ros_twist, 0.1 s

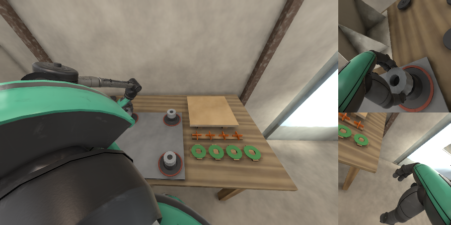R 401 -338 217, 1 1 -100, 91 42 1, 84, tips 15 -3 124, 24 96 125, 6 96 125, -10 40 66, -22 39 59. L 254 667 79, 0 1 -100, 82 -57 0, 50, tips 15 -13 124, 23 -78 125, 6 -78 125, -10 -43 56, -22 -42 51. Base. Head 45 42. Camera 84 58 595, 48 53 -70, 71 -71 -4

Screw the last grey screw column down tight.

right_twist: {linear: {x: 0.000, y: 0.000, z: 0.000}, angular: {x: 0.00, y: 0.00, z: 0.00}}
right_gripper: {position: 0.085}
right_thumb: {thumb_x: 0.000, thumb_y: 0.000, thumb_z: 0.000}
right_index: {index_x: 0.000, index_y: 0.000, index_z: 0.000}
right_middle: {middle_x: 0.000, middle_y: 0.000, middle_z: 0.000}
right_ring: {ring_x: 0.000, ring_y: 0.000, ring_z: 0.000}
right_little: {little_x: 0.000, little_y: 0.000, little_z: 0.000}
left_twist: {linear: {x: -0.007, y: 0.000, z: -0.001}, angular: {x: -0.02, y: 0.04, z: -0.73}}
left_gripper: {position: 0.035}
left_thumb: {thumb_x: 0.000, thumb_y: 0.000, thumb_z: 0.000}
left_index: {index_x: 0.000, index_y: 0.000, index_z: 0.000}
left_middle: {middle_x: 0.000, middle_y: 0.000, middle_z: 0.000}
left_ring: {ring_x: 0.000, ring_y: 0.000, ring_z: 0.000}
left_little: {little_x: 0.000, little_y: 0.000, little_z: 0.000}
cmd_vel: {linear: {x: 0.000, y: 0.000}, angular: {z: 0.00}}
head: {pan: 0.00, tilt: 0.00}
